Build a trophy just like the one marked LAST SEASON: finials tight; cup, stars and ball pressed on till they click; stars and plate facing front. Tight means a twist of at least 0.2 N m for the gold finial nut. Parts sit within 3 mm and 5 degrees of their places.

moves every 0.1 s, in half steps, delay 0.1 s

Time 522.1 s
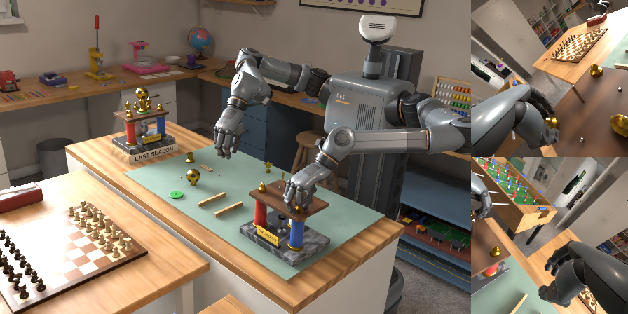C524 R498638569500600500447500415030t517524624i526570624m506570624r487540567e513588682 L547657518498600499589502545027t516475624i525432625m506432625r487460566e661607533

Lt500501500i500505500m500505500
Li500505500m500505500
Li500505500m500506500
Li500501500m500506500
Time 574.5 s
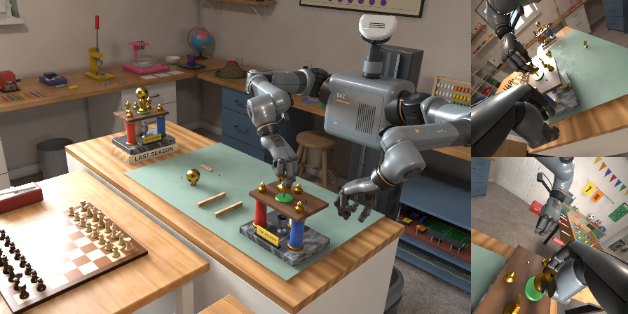C524 R539646535505600498549496413013t517531623i525561626m506559624r486543556e522601646 L583656505500600500585500447022t517472623i525434625m506434624r487460567e675601536

R500524500
R500514500
R500506500t502515495i499489496m500495498
R498502501t500505499i500496499m500498500
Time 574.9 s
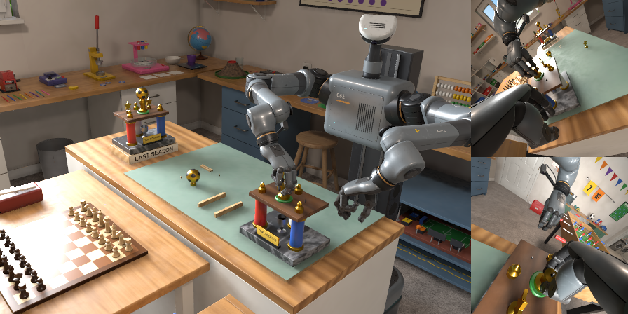C524 R539652535505600498549496413013t517531623i525561626m506559624r486543556e522604646 L583656505500600500585500447022t517472623i525434625m506434624r487460567e675601536

R498504501t500499500i500501500m500501500
Rt500499500i500501500m500501500
R500500500t500499500i500502500m500502500
R500498500t500498500i500502500m500502500
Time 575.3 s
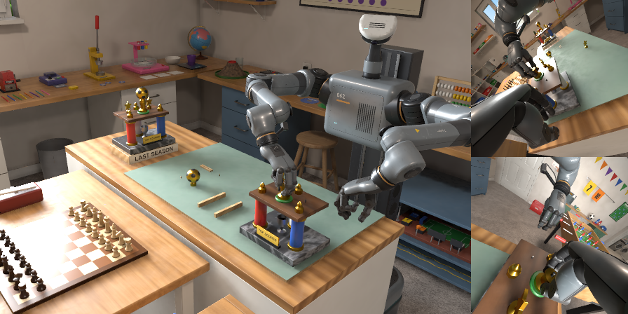C524 R539652535505600498549496413017t517529624i525563626m506560625r486543556e522605646 L583656505500600500585500447022t517472623i525434625m506434624r487460567e675601536

R500496500t500495500i501507500m500507500r500499502
Rt500490500i501511499m500512500r500499505
Rt500490500i501511499m500513500r500499505
Rt500494500r500499505
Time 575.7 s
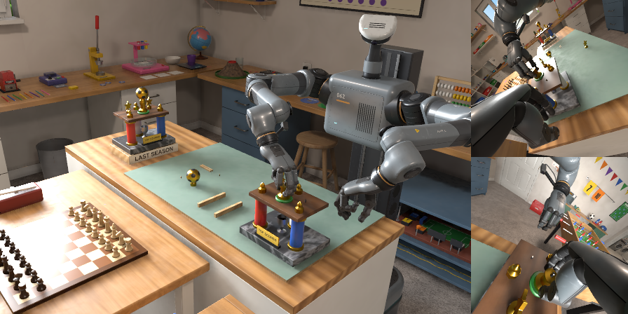C524 R539652535505600498549496413033t517522624i526572625m506570625r487542559e522604646 L583656505500600500585500447022t517472623i525434625m506434624r487460567e675601536

Ri500502500r500499505
Rr500499505
R501498502 L500498500
R501488502e500484500 L500488500e501488502
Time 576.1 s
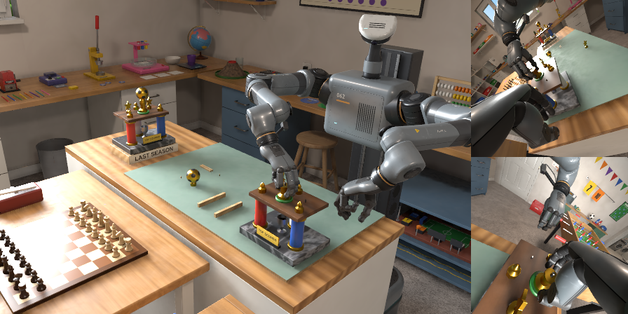C524 R539652535505600498549496413042t517518624i526576625m506576625r487541566e522604646 L583656505500600500585500447022t517472623i525434625m506434624r487460567e675601536

R500472500e502468499 L500472500e503472501
R500458500e502458499 L501458502e503460501
R501448502e502456499 L501448502e503456501
R501448502e500456500 L500448500e501456502
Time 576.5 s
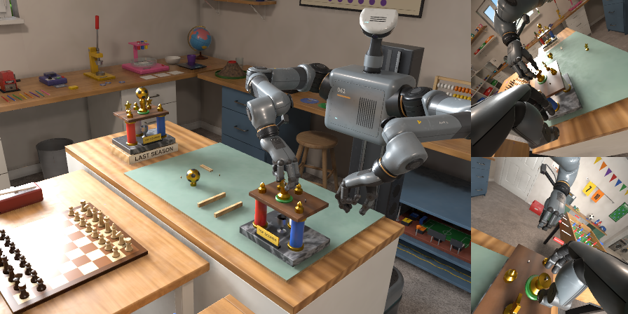C524 R539643535505600498549496413042t517517624i526576625m506576625r487541566e522596646 L583647505500600500585500447022t517472623i525434625m506434624r487460567e675593536

R498458501e500458500 L500458500e500458500
R500462500e502460499 L498460501e500460500
R500464500e502464499 L498464501e500464500
R500468500e500468500 L500468500e503468501
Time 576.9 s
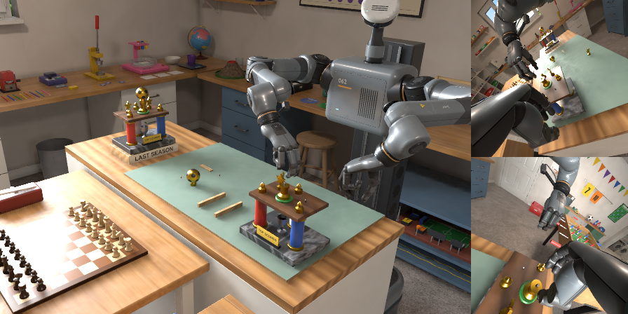C524 R539635535505600498549496413042t517517624i526576625m506576625r487541566e522589646 L583638505500600500585500447022t517472623i525434625m506434624r487460567e675586536

R500470500e500466500 L500470500e503464501
R501476502e500470500 L500478500e502466499
L501490502
hold
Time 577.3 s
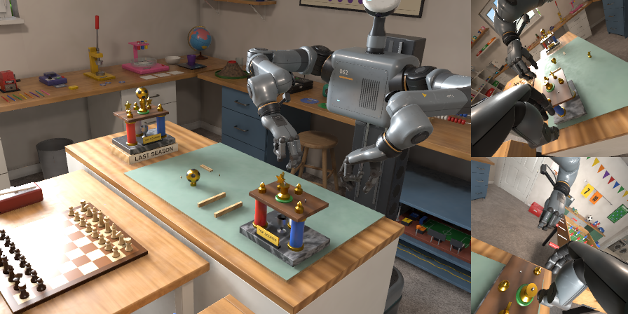C524 R539629536505600498549496413042t517517624i526576625m506576625r487541566e521581646 L583633505500600500585500447022t517472623i525434625m506434624r487460567e675578536

hold
L499498498
R500498500
R499500503t500504500i500496500m500496500
R502504511500498500500t500505500i499495500m500495500
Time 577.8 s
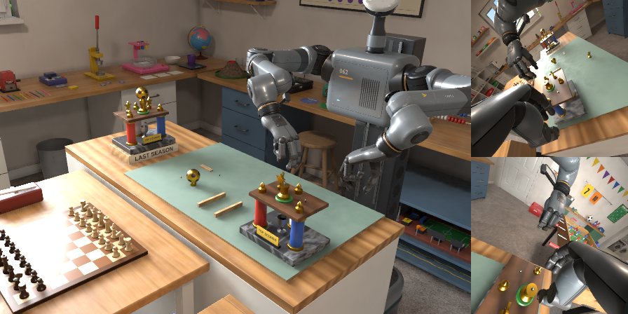C524 R539629535505600498549496413042t517518624i526576625m506576625r487541566e521581646 L583633505500600500585500447022t517472623i525434625m506434624r487460567e675578536

R502512525500494500500t500505500i499494500m500495500
R505522547500488500500t500505500i499494500m500495500
R507530568500484500500t500504500i500496500m500496500
R506536582500480500500t500501500m500499500
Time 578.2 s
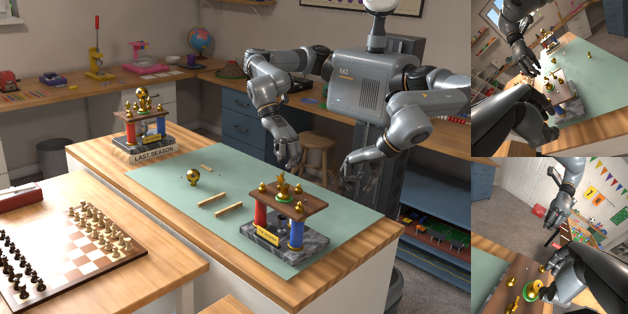C524 R539632541505600498553496416030t517523624i526569625m506570625r487541566e518583651 L583633505500600501585500447022t517472623i525434625m506434624r487460567e675578536

R508542591500478500500t501507499i500496499m500496499r500500499e472510569
R510544594500478500500t500501500i500501500m500499500r500499500
R510544594500476500500i500501500
R510542594500476500500r500500501
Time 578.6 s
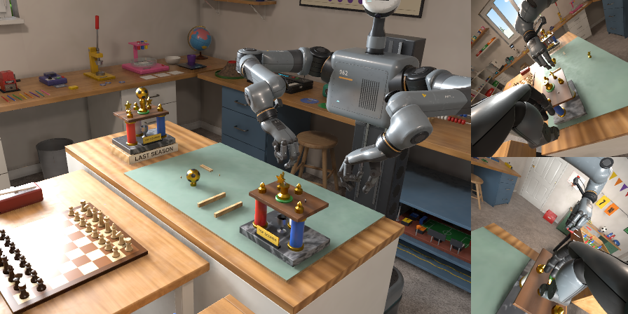C524 R541641560505600498566495425021t517528623i525565624m506566624r487540566e512586667 L583633505500600501585500447022t517472623i525434625m506434624r487460567e675579536

R508544595500476500500
R508544595500476500500
R510544594502476499500e495504565
R510546594502476499500
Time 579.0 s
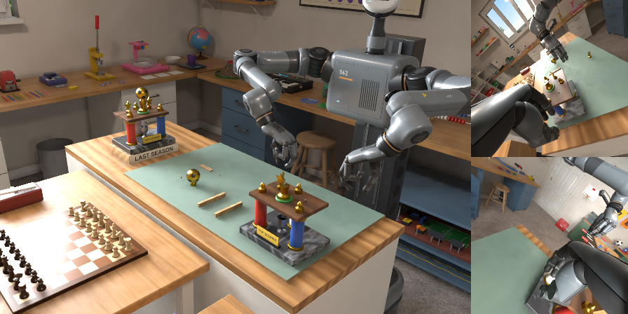C524 R543651581505600497578495438024t517526624i525567625m506567625r487540567e509590683 L583633505500600500585500447022t517472623i525434625m506434624r487460567e675579536

R509546593500476500500
R510546594500478500500
R508544595500478500500
R508544595500476500500
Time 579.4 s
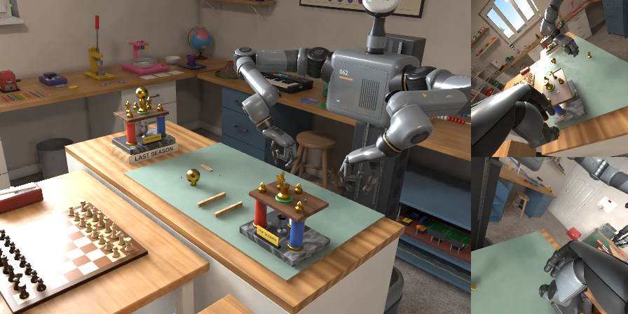C524 R545661602505600498588495452024t517526624i525567625m506567625r487540567e510591697 L583633505500600501585500447022t517472623i525434625m506434624r487460567e675579536

R509542593500476500500
R508542588501478502500
R508542577501482502500e510490537
R507536560502486499500
